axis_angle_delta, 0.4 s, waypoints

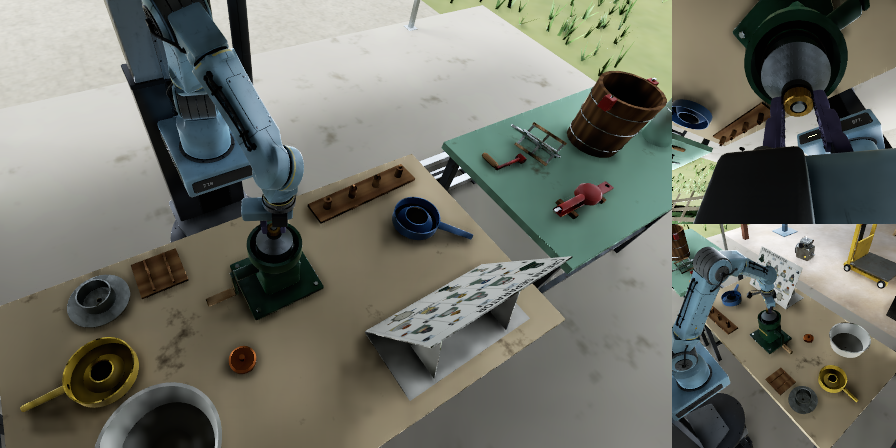R 546 23 237, 0 0 -100, -40 -92 0, 29. Base. Camera 1032 -191 973, -48 36 -80, 50 86 9

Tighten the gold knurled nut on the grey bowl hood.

position: 0.7 -1.1 -0.1; rotation: 0.00 0.00 -1.00 50.8; gripper: 1.5
base: 0.0 0.0 0.0
